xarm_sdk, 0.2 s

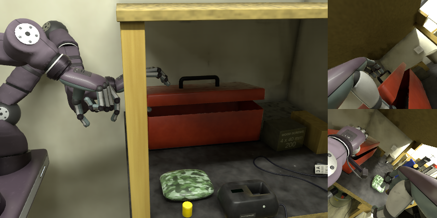R 439 -151 207, 14 1 -99, 99 0 14, 33, tips 15 8 139, 15 76 141, 7 35 80, -9 33 70, -22 32 62. L 615 44 192, 76 21 -61, -59 -16 -79, 90, tips 14 11 139, 21 -95 141, 4 -94 141, -12 -95 136, -27 -98 121. Camera 503 -799 493, 15 91 -38, 99 -16 0
right.set_servo_cartesian([439.1, -151.2, 207.1, 171.9, -0.3, 90.2])
right.set_gripper_position(243)
right.move_thumb(15.1, 7.9, 139.4)
right.move_index(15.0, 76.0, 140.5)
right.move_middle(6.9, 34.9, 79.8)
right.move_ring(-8.8, 32.6, 69.8)
right.move_little(-22.2, 31.7, 62.4)
left.set_servo_cartesian([615.1, 44.3, 192.0, -127.7, 0.1, -74.8])
left.set_gripper_position(672)
left.move_thumb(14.3, 10.8, 139.4)
left.move_index(21.2, -94.7, 140.5)
left.move_middle(4.1, -94.3, 140.5)
left.move_ring(-12.5, -95.5, 136.0)
left.move_little(-27.3, -97.6, 120.8)

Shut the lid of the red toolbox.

right.set_servo_cartesian([438.9, -151.2, 207.0, 171.9, -0.3, 90.2])
right.set_gripper_position(246)
right.move_thumb(15.1, 7.7, 139.4)
right.move_index(15.1, 76.7, 140.7)
right.move_middle(6.9, 34.9, 79.9)
right.move_ring(-8.8, 32.9, 69.4)
right.move_little(-22.2, 32.0, 62.0)
left.set_servo_cartesian([614.8, 43.5, 189.7, -127.9, 0.1, -74.8])
left.set_gripper_position(670)
left.move_thumb(15.1, 10.2, 139.5)
left.move_index(21.2, -94.9, 140.5)
left.move_middle(4.1, -93.8, 140.5)
left.move_ring(-12.5, -95.1, 136.0)
left.move_little(-27.3, -97.5, 120.8)
